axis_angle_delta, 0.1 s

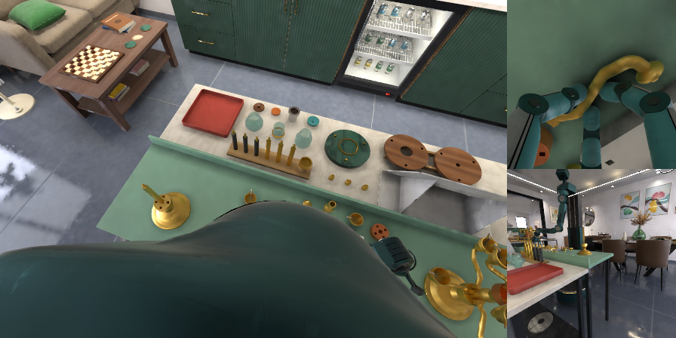R 271 -368 778, 1 1 -100, -20 98 1, 18, tips 0 -14 154, 16 9 153, -16 9 154. Base. Camera 91 18 1602, 44 13 -89, 28 -96 0

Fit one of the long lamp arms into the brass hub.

position: 0.0 -0.1 0.4; rotation: -0.74 -0.64 0.19 0.2; gripper: 0.3; thumb: 0.0 1.3 -0.6; index: -0.3 -0.2 -0.1; middle: 0.4 -0.2 -0.2
base: 0.0 0.0 0.0
